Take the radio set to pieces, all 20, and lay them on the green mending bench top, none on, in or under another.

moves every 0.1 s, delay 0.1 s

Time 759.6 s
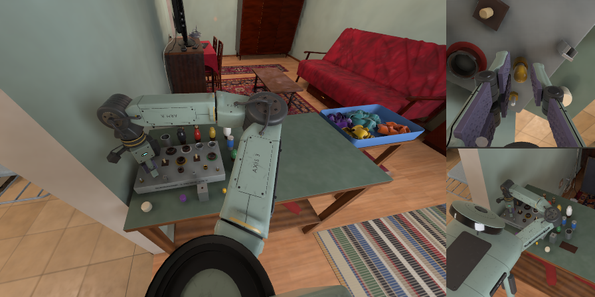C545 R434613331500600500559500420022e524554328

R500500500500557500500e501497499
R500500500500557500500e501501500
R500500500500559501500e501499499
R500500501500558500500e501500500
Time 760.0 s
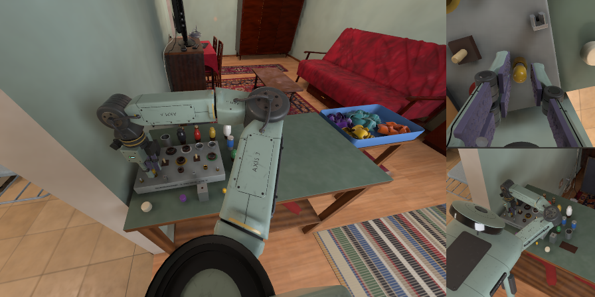C545 R434613331500600500481500402022e524550327

R500500500500557500500e500497499
R500501500500559500500e500504501
R500500500500559500500e500501500
R500500500500557500500e500505502
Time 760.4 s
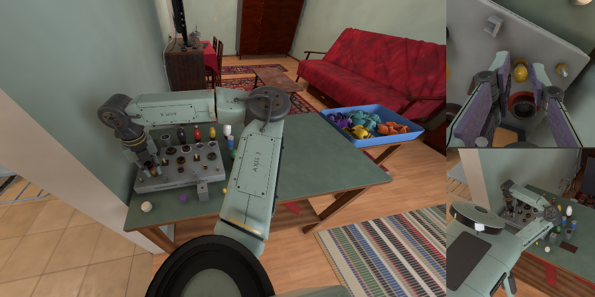C545 R434613331500600500415500448022e524550327

R500500500500557500500e500502501
R500501500500558500500
R500500500500559500500e499500500
R500500500500559500500
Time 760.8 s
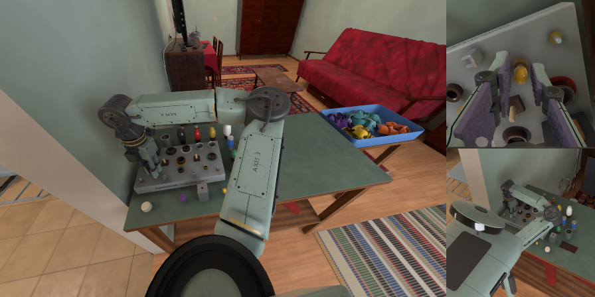C545 R434613331500600500404500528022e524550327

R500500500500558500500e499491497
R500500500500548500500
R500500499500525500500
R500500500500508500500
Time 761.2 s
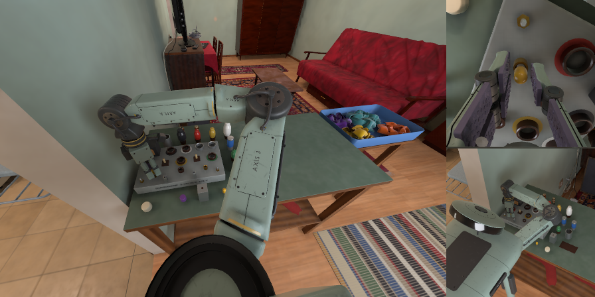C545 R434613331500600500447500585022e524547326

hold
R500500500500500500487
hold
hold
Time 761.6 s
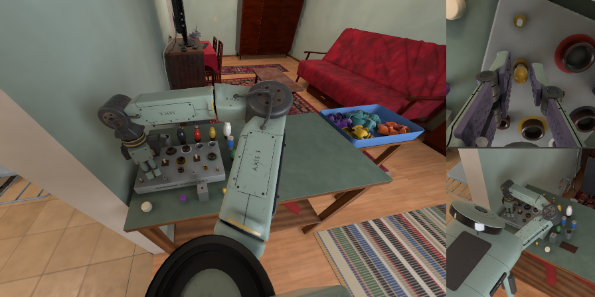C545 R434613331500600500449500586018e524546326

hold
hold
hold
R500499500500490500500
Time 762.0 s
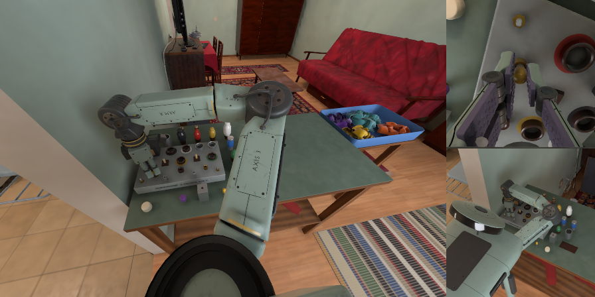C545 R434613331500600500449500586012e524546326

R500499500500469500500
R500498500500452500500
R500498500500446500500
R500498500500446500500e500519506
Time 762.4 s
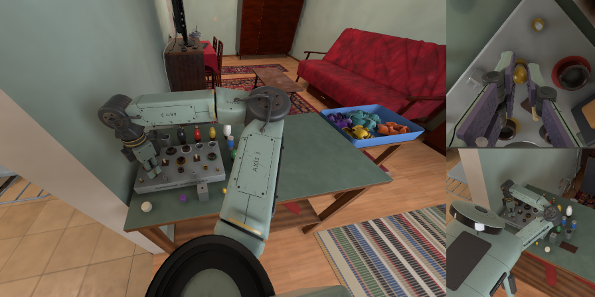C545 R434613331500600500415500553012e524550327

R500497500500445500500
R501497500500444500500
R500497500500445500500
R500497500500445500500
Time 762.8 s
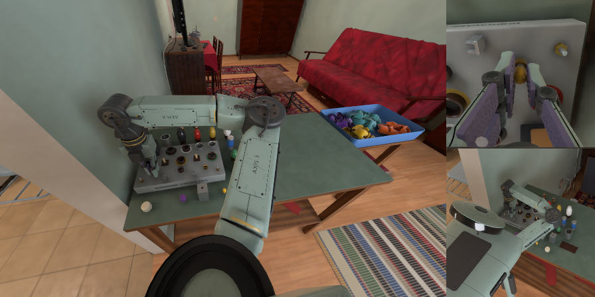C545 R434613331500600500403500477012e524557329

R500497500500444500500
R500497500500445500500e499515504
R500497500500444501500
R500497500500444501500
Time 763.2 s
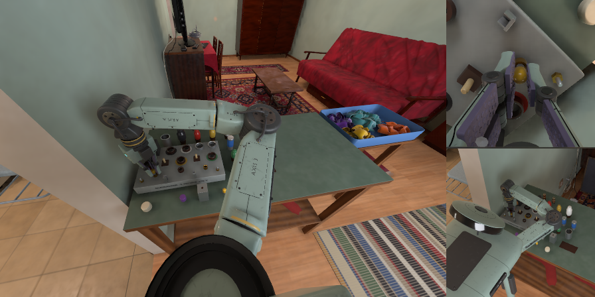C545 R434613331501600500448500415012e524563331

R500497500500445501500e501497499
R500497500500446500500
R500498500500445500500
R500497500500444500500e499498500
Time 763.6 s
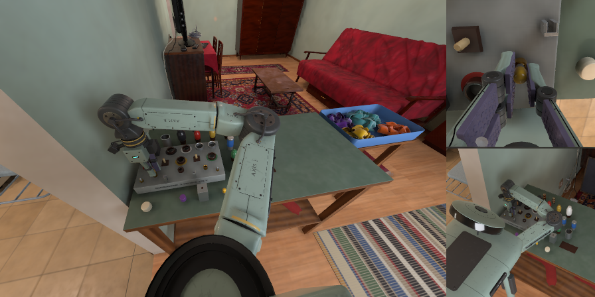C545 R434613331501600500524500403012e524565331

R499498500500445501500e501492498
R499498500500445500500
R499498500500446500500
R500498500500445500500e501496499
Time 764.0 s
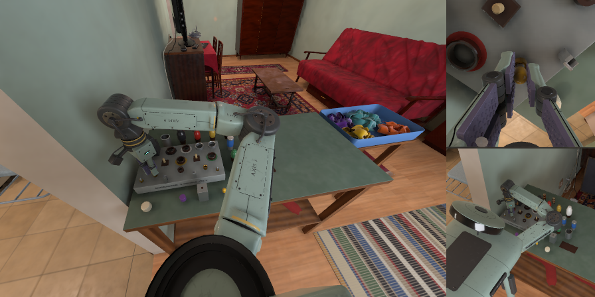C545 R434613331501600500586500450012e523564331

R500498500500445501500
R500499499500444500500
R500501500499445500500e499504501
R500500500500454499500e500489498
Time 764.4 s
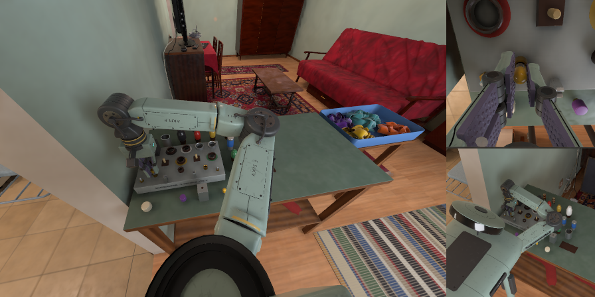C545 R434612331500600500597500525012e524566331

R500499499500475500500
hold
hold
R500501500
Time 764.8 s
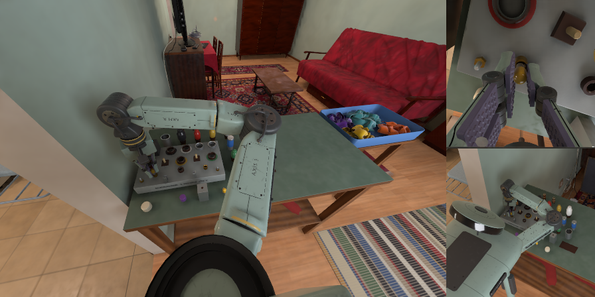C545 R434612331500600500584500555012e524563331

R500497500
R500489500
R500481500
R500478500
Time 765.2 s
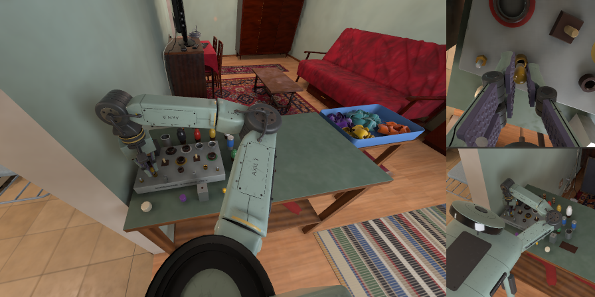C545 R434609331500600500584500554012e524562331

R500482500
R500491500
hold
hold
